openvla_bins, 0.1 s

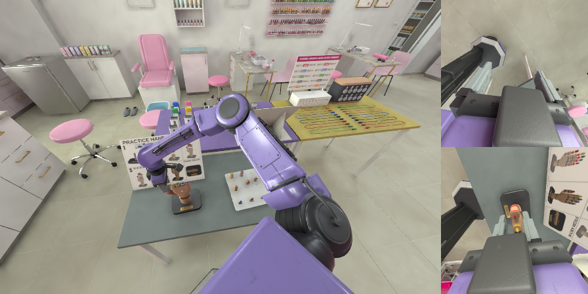R -249 176 677, 0 70 71, -22 -69 69, 35. L -493 439 170, 0 71 71, -75 -46 47, 94. Head -42 45. Camera 800, 0 -71 -71

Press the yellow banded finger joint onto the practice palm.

140 117 125 128 128 128 94 128 128 128 128 128 128 255 128 128
